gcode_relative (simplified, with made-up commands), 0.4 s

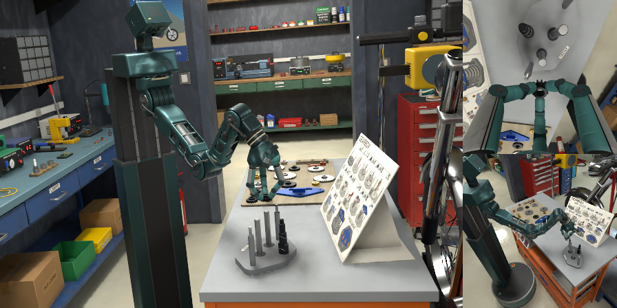R 616 72 161, -1 0 -100, -87 -50 1, 22, tips 0 -16 149, 17 10 151, -19 11 152. Base. Camera 1751 -726 633, -83 51 -24, 54 84 -9

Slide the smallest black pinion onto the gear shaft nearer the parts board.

G91 G1 X4.5 Y-6.6 Z-2.8 A-0.1 B-0.4 C-0.7 S6.1
